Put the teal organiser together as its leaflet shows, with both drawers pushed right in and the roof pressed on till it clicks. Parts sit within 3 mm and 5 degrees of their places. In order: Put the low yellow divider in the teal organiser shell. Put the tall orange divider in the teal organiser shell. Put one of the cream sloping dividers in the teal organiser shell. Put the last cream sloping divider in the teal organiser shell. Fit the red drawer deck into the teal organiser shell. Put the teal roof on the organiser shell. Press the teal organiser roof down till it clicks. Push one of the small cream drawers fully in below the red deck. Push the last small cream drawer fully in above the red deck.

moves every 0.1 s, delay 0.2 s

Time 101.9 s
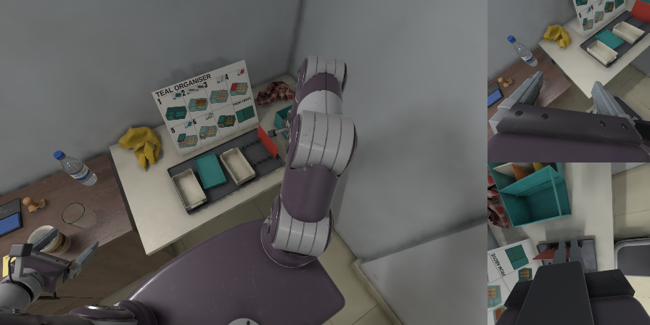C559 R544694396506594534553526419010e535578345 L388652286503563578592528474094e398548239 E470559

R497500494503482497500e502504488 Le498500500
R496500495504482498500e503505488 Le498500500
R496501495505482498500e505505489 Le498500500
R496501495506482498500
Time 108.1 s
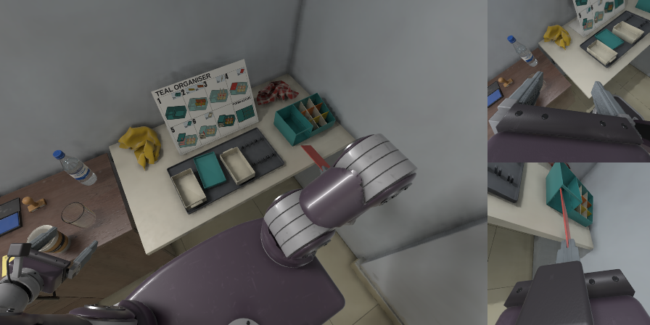C559 R577705369501533594548417528002e569618310 L388651286503563578592528474094e396547239 E470559

R502507522507502486500
R502505517505502489500
R501503512504501493500
R500501506502501496500
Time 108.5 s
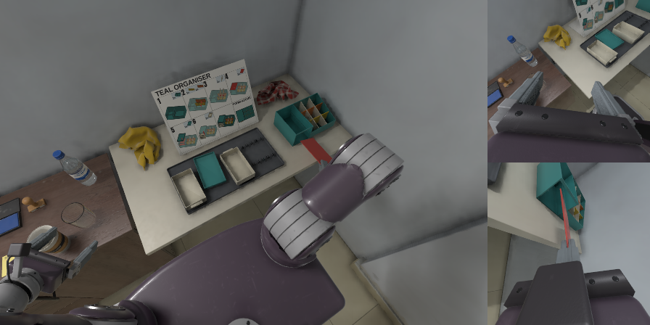C559 R578709378509523597531407519002e564628314 L388651286503563578592528474094e396547239 E470559

hold
R499499499500500500500
hold
hold
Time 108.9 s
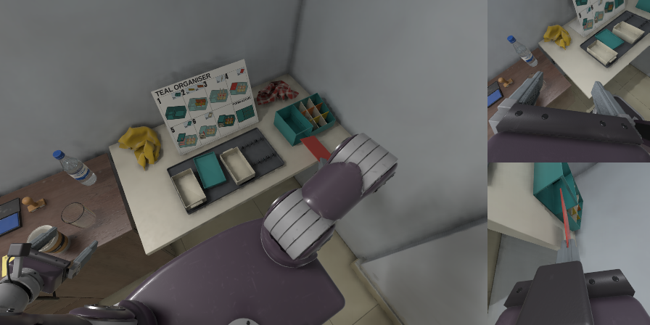C559 R578709380510521597528406517002e563629315 L388651286503563578592528474094e396547239 E470559

R500499500
hold
hold
R500499501
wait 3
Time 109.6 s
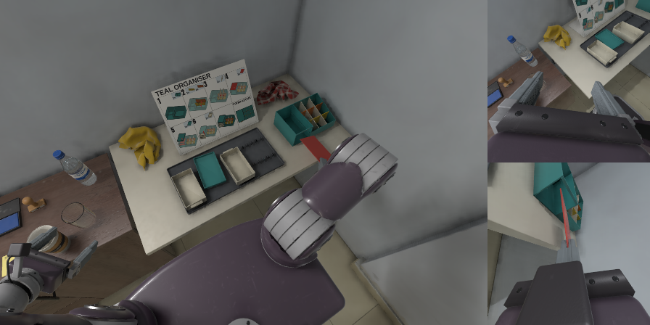C559 R579709380510521597528406517002e563629315 L388651286503563578592528474094e396547239 E470559

R495499504
R491499509501500500500
R490499512
R491499512
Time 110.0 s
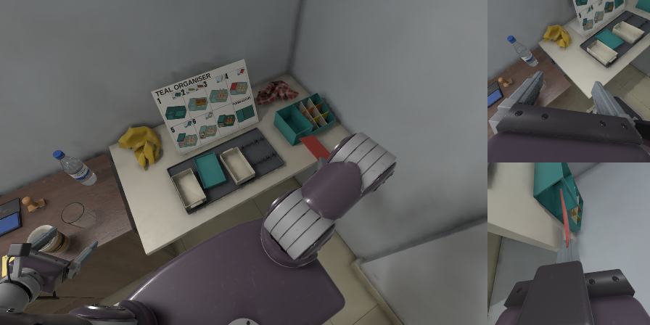C559 R577709382510520597528406517002e562630317 L388651286503563578592528474094e396547239 E470559

R492499512
R491499514
R489499518
R487499521
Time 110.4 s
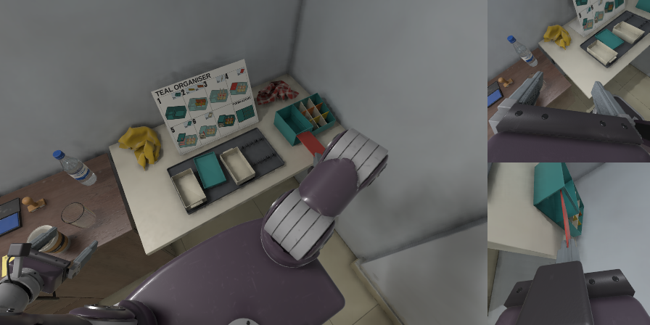C559 R573709388510520597528405516002e558630321 L388651286503563578592528474094e396547239 E470559

R485499523
R485499523
R485499523
R486499522
